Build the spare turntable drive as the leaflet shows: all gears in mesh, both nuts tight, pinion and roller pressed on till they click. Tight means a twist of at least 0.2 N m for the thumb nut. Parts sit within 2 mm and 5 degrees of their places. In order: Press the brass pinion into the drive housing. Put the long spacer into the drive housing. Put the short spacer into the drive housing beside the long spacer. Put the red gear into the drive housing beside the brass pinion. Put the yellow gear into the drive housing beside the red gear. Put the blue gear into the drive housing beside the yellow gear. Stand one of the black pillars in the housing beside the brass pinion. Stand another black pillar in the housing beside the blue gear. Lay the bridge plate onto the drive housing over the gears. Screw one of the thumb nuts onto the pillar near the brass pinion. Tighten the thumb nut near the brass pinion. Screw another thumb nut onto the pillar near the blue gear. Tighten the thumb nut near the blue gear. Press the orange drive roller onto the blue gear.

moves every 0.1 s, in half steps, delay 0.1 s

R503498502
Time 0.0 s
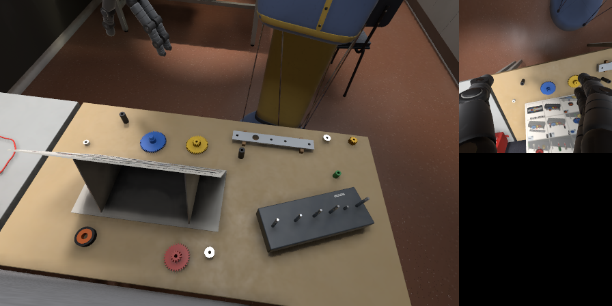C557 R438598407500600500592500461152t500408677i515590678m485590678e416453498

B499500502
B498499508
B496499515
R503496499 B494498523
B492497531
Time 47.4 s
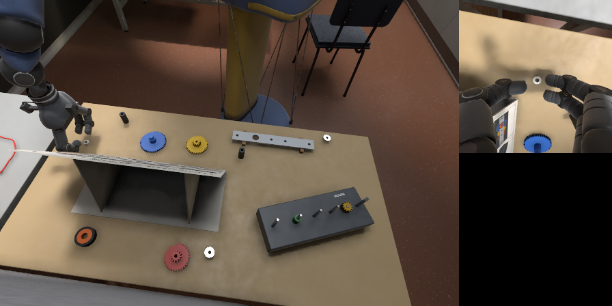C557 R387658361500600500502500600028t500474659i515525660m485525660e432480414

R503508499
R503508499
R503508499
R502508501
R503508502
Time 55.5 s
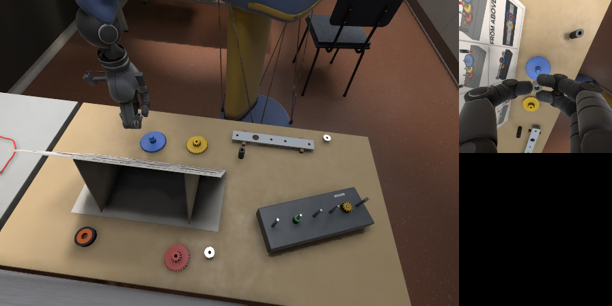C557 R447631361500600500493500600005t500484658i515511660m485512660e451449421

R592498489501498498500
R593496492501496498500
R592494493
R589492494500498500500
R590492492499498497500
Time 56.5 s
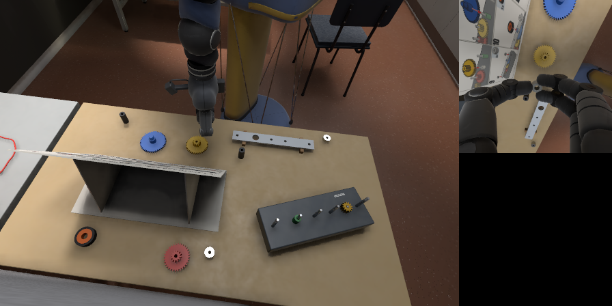C557 R496629356500600500487500599005t500484658i515511660m485512660e460451407

R592496489501498498500
R591494486501496498500
R590492485
R585490482498498499500
R582494474498496499500t500501500m500498498
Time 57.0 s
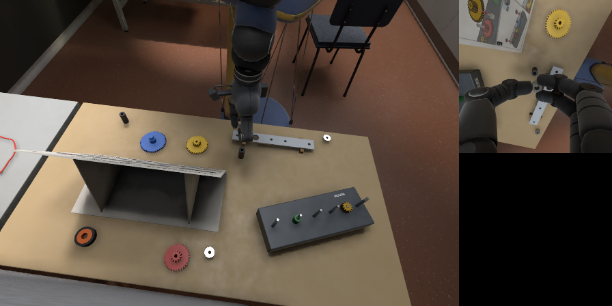C557 R518628352500600500485500599005t500484658i515511660m485512660e465456396

R580496466
R575496458500498500500
R570496451500498500500
R564496442500496500500e531536446
R558496437e532536449
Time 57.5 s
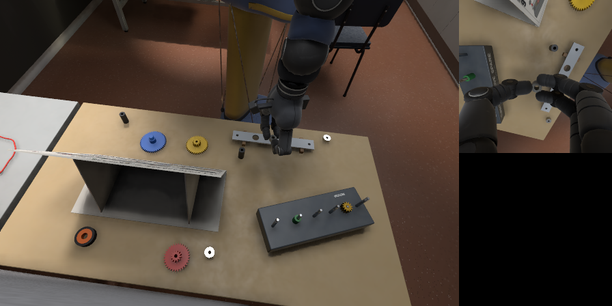C557 R538627340500600500483500598005t500483659i515511660m485511659e472466381

R552496431498498499500e530536453
R549498429498496499500e532538454
R546500429e533538455
R545500431498498499500t500502499e537538457
R547498428498496499500e541534457
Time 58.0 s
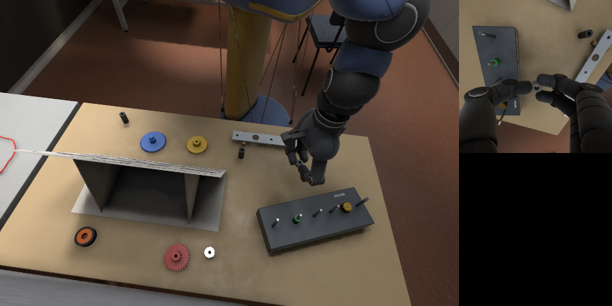C557 R553628318500600501480499598005t500483659i515511660m485511659e482474370

R547498428t500503499e549532457
R542502432498498499500e551528460
R537508441498498499500
R527520458497498498500
R516530477497498498500
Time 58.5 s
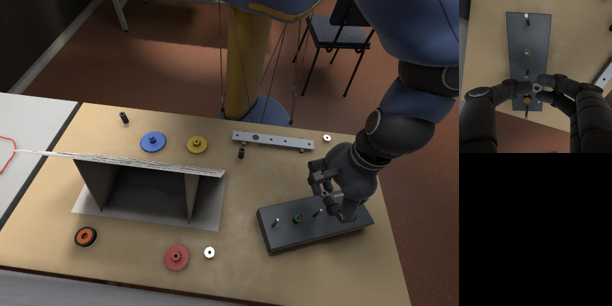C557 R564630302500600501477499597005t500484659i515511660m485511659e495480360

R505530491498498499500
R501522498
R499510502
hold
hold
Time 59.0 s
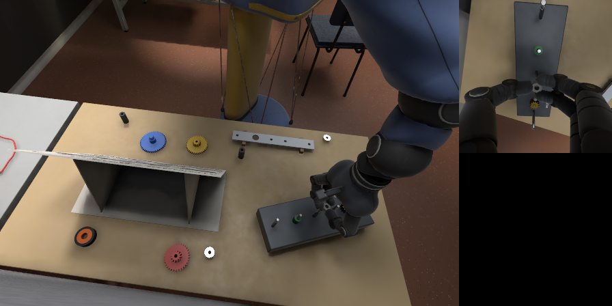C557 R565637299500600501476499597005t500484659i515511660m485511659e497484358

hold
hold
R498498503
R495496504
R497496505
hold
